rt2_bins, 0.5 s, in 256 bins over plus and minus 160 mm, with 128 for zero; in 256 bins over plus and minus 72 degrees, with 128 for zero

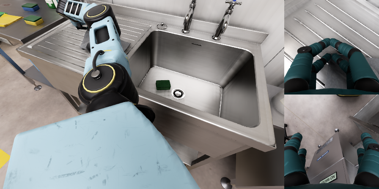R 418 -242 1033, 0 0 -100, 0 100 0, 112, tips 19 -66 131, 19 66 131, -19 66 131, -19 -66 131. L 26 948 932, 21 73 -65, 98 -16 14, 0, tips 19 2 132, 19 -8 132, -19 -8 132, -19 8 132. Camera 77 71 1300, 20 56 -80, 94 -34 0

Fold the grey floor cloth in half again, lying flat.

0 128 128 128 128 128 128 0 128 128 128 128 128 128 128 128 128 128 128 128 126 131 128 128 128 128 255 128 128 128 128 128 128 128 127 129 128 128 128
